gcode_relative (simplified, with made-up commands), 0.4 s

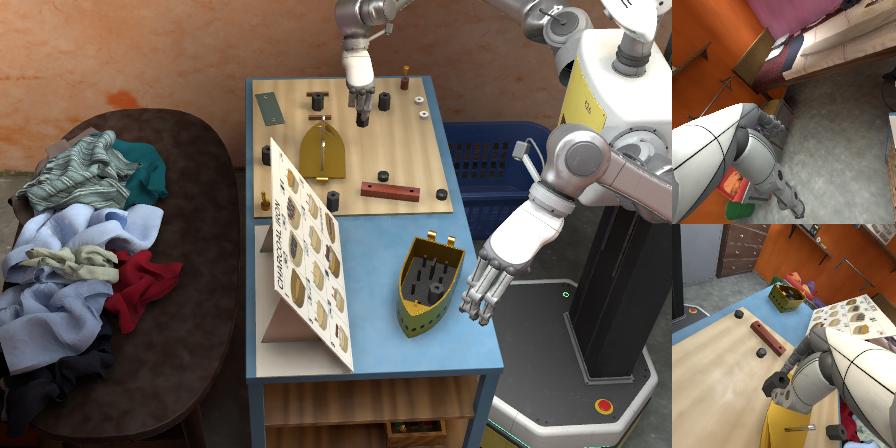R 556 -253 135, 0 -1 -100, -5 100 -1, 12, tips 15 31 134, 16 70 135, 7 49 68, -11 47 60. L 460 602 467, 0 0 -100, -77 -64 0, 104, tips 9 10 133, 25 -112 135, 7 -113 135, -11 -113 131. Base. Camera 797 1433 1446, -8 -70 -71, -100 8 3

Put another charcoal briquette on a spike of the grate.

T1 G91 G1 X-17.6 Y89.4 Z0.4 A0.0 B-0.2 C-0.3 S0.0
